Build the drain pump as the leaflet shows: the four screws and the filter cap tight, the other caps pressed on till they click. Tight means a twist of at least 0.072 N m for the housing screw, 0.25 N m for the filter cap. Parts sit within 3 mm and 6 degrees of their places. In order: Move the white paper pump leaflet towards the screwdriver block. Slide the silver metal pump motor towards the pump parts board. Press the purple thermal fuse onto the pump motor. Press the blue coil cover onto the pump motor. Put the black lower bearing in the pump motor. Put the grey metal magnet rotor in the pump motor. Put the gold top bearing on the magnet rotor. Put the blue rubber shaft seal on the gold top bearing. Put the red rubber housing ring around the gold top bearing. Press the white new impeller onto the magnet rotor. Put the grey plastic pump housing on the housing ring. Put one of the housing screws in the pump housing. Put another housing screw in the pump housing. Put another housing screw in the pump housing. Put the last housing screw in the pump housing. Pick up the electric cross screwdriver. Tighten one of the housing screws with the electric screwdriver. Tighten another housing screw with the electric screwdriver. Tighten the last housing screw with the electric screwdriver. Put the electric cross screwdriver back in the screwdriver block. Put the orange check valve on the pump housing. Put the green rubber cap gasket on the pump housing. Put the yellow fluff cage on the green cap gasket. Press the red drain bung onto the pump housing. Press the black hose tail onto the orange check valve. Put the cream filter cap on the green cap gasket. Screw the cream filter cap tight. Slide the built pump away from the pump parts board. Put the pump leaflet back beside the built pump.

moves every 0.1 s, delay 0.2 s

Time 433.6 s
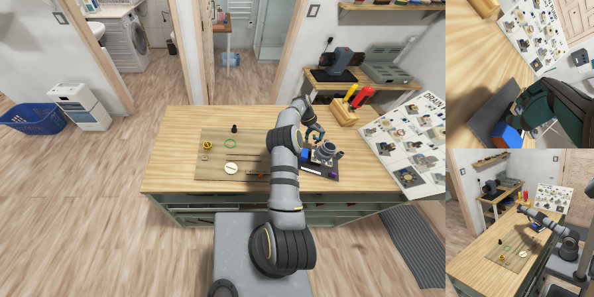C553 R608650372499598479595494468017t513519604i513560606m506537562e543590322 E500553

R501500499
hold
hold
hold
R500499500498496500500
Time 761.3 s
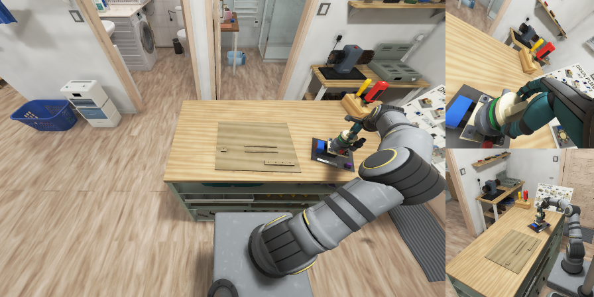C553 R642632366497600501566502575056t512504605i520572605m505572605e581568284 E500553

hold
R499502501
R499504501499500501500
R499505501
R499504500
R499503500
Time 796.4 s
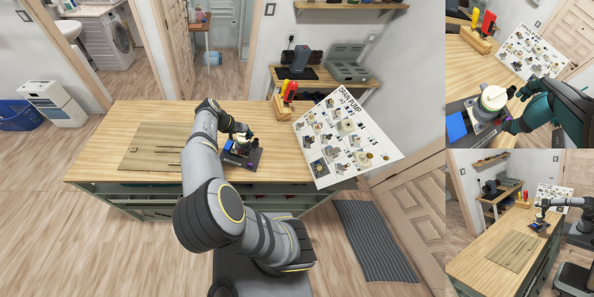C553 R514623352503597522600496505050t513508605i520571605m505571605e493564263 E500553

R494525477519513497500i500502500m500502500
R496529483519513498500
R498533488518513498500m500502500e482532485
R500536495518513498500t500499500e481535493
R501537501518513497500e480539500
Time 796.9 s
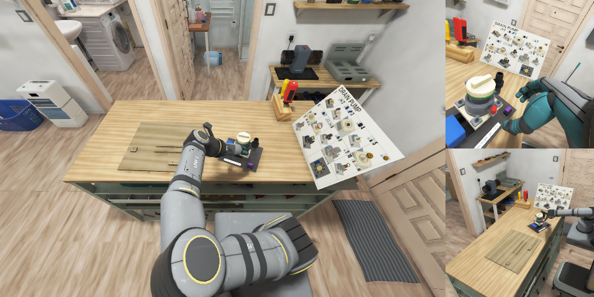C553 R511633342514586549598494483049t513509604i520570605m505570605e486575247 E500553

R503536505518513498500e481541504
R505534506517512498500e483544504
R507531508513509499500e486543506
R508529511508505499500e489537510
R508525515504502500500
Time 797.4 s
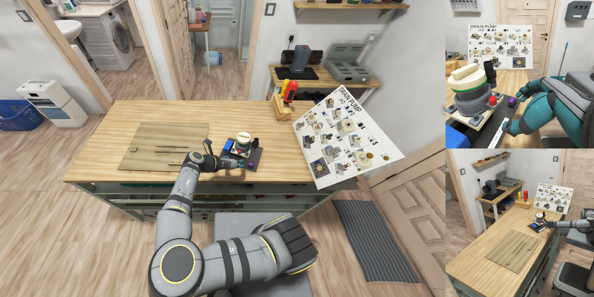C553 R511649342528569567593499463050t513508604i520571605m505571605e477592246 E500553

R509521518
R507514515
R505507509
hold
hold
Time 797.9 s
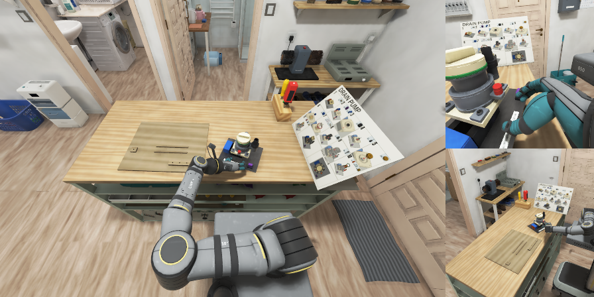C553 R515660348532563571591501458050t513508604i520571605m505571605e473605252 E500553

hold
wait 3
R502500501
hold
hold
hold
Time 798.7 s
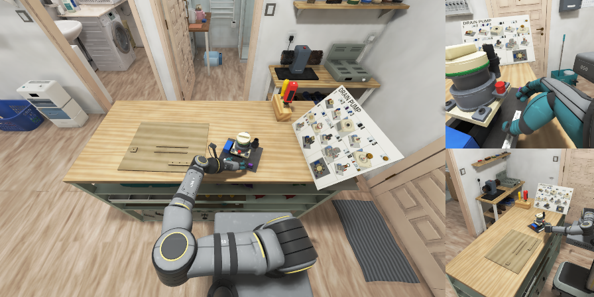C553 R515660349532563571591501458050t513508604i520571605m505571605e473605253 E500553

R501505505500501500500
R501509510500502500500
R502510512
R504507511
R505503510
R506501509500499500500
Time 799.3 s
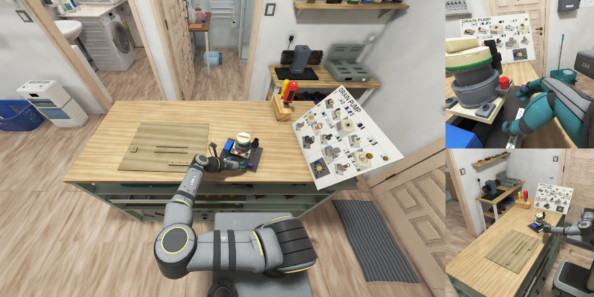C553 R516663352533563570590501457050t513508604i520571605m505571605e473607257 E500553

R507500509500498500500
R509499509500497500500
R512499512500496500500
R515499515500495500500
R518500518500495500500
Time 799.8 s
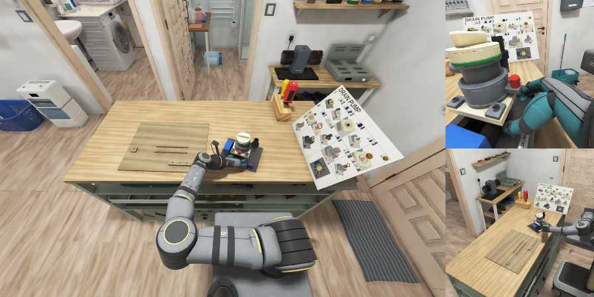C553 R518664356532563570591501458050t513508604i520571605m505571605e473608260 E500553

R521500522500495500500t506501501i502500500
R521500525500494500500t509502501i502500500
R520500525500494500500t511502501i502501500
R519500525500494500500t513503501i503501500
R518500526500495500500t515503501
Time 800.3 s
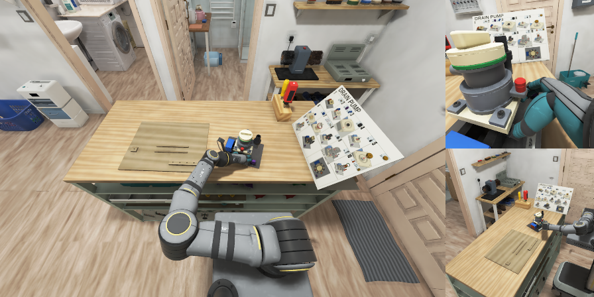C553 R524664363526564573594501466051t505506604i518570605m506570605e473607265 E500553

R517500525500495499500t516504501
R516500524500496499500t517504501
R513499521500497500500t518504501
R510499517501498500500t518504500
R507499512501499500500t518504500i502502499
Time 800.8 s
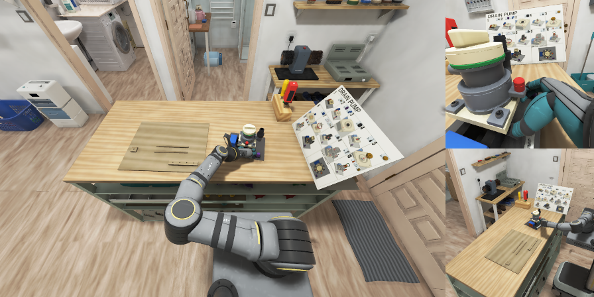C553 R530664371519564574597501474050t507507604i520570605m506570605e474606273 E500553

Rt518504500
Rm499502501
Ri500501500
Rt515503499
Rm500502500
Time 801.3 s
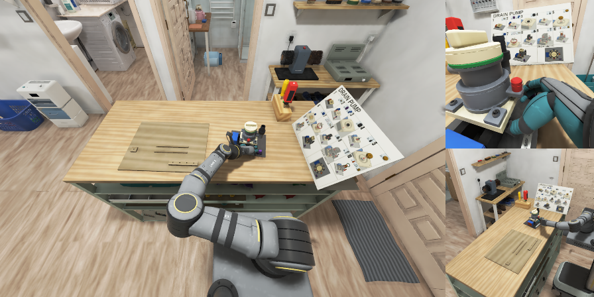C553 R532664375517564575598500478049t512509604i521571605m506570605e475606276 E500553

Ri499500501
R500500501502502500500t503506500i499494500m500495499
R496501496505502500500t500505500i499494500
R491502494507502499500t499505500i500495500m500495500
R487503497508502498500t498500500i500499500m501500500
R485503502508502498500t499511499i499494500m500495499
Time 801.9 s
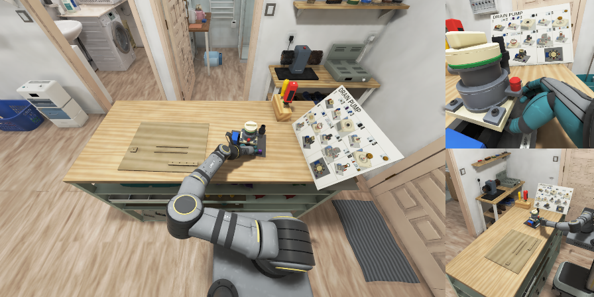C553 R532664374517563576598500478045t514511604i520569605m505568605e474607274 E500553

R487502506507502498500t499501500i500498500m500498500
R491501508t500506500i500496500m500496500
R498500509502500500500t500497500i501500500m500500501
R503500510501499500500
R506500512501497500500i500501500m500501500
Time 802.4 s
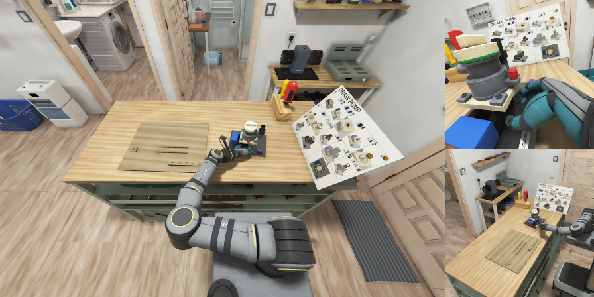C553 R526665375521553582597500475032t513518604i520563605m505563605e473616270 E500553

R509500518500496500500t501497501i500502501
R513501525500494500500i501503501
R516502531500493501500t502498501
R516502535500492501500t503499501i502505502
R516501535500492500500t504499500i503506501
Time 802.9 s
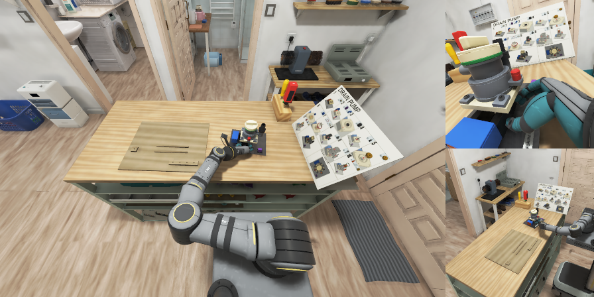C553 R528664379519552583598500478034t510515604i518560604m505563605e474617275 E500553

R516501536500491500500t505500500i503507501
R515501535500492500500
R515501536500492500500t513502501i501500500
R514501537501493500500t515504501i500499500
R513500534501493500500t516505501i500498500
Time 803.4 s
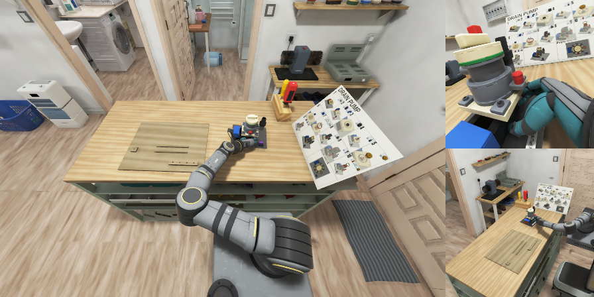C553 R534664392508553585600500490040t503512603i520566606m505563605e477615286 E500553

R511499529501495500500t516507501
R508498523500496500500t515508500i501499500
R506498517t515509500
R504497511500499500500t514509499
Rt513509499i501500500
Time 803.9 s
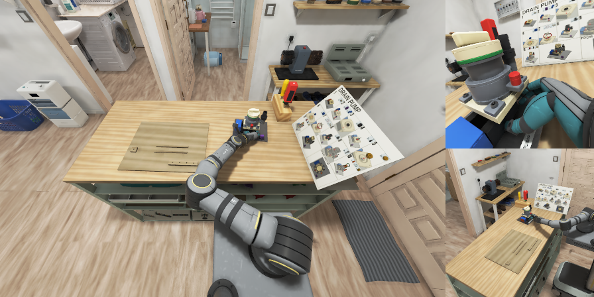C553 R537665402500552585600501499040t510511605i520563606m505563605e482614295 E500553

Rt512509499
hold
R502498504t510508499
Rt508507499
hold
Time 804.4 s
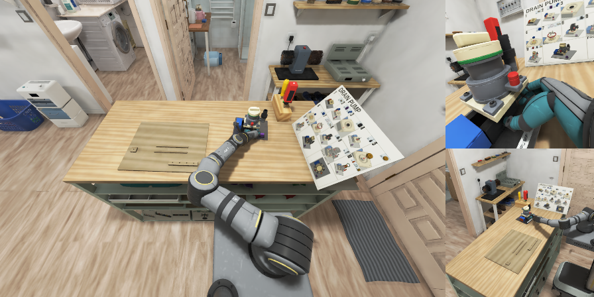C553 R538665404498553585600501502035t515515605i520563606m506563605e483614296 E500553

R503499505t506506499
R504499508500499500500
R505499512500498500500t505506499
R506498518500497500500
R506498523500496500500t504506499
R506499526500495500500i500501499
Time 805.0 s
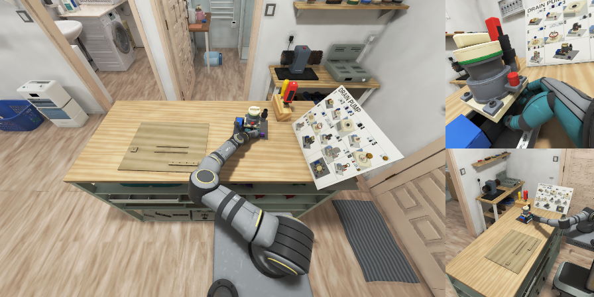C553 R538665406497552585600501503034t516516605i520563606m506563605e484613298 E500553

R506499525500494500500t503504499
R505499524500494500500
R505499522500495500500t502502500
R504499518500496500500t502501500
R503499513t501500500
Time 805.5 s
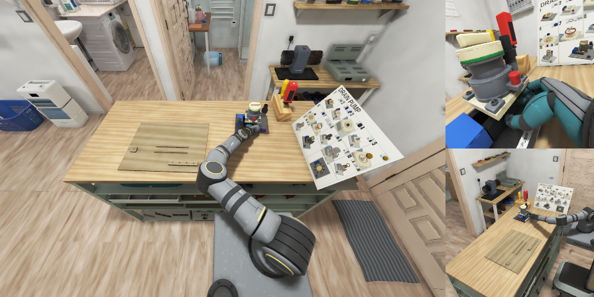C553 R540665415490552585599501511032t515519604i520564605m506563605e490613305 E500553

Ri501500501
R501499506t501499501
Rt501499501
Rt501499501
Rt501499500i502499500
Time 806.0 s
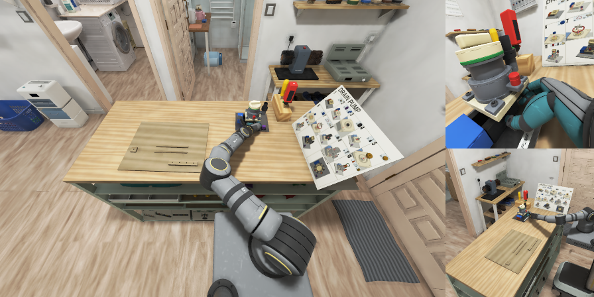C553 R541665418488552584599501513033t514518604i519564605m506563605e492612308 E500553

Rt501499500
R500499506500499499500t501498500
R501499510500498499500
R502499515500496499500
R503498520499495500500
R504498524499494500500i502501500
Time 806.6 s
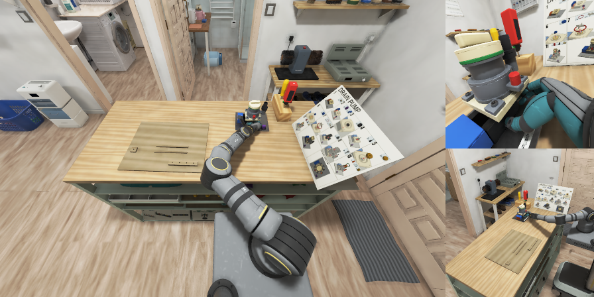C553 R541665420487552585599501514035t512515604i520562605m506563605e493613308 E500553

R504497526500493499500
R504497525500493499500t505501501
R502497523500494499500t506502501
R501497520500495499500t507503501i501501500
R500497517t508503500
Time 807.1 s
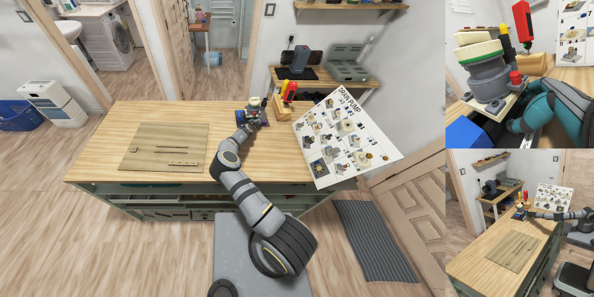C553 R543665427481552583598501522037t510513604i520562605m506563605e500612314 E500553

R500497511500498499500t508504500
R499497508t509505500i501502500
hold
Rt510505500
hold
